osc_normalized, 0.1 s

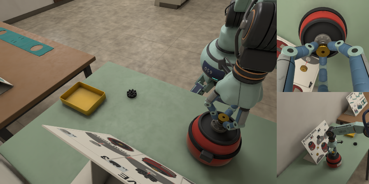R 472 302 158, 0 0 -100, -53 85 0, 22, tips 0 -19 147, 17 9 146, -16 10 146. Camera 804 402 537, -37 -60 -71, -83 56 -4

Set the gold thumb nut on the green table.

[0.000, 0.000, 0.000, 0.000, 0.001, 0.313, 0.89, 0.000, 0.000, 0.000, 0.000, 0.000, 0.000, 0.000, 0.000, 0.000]
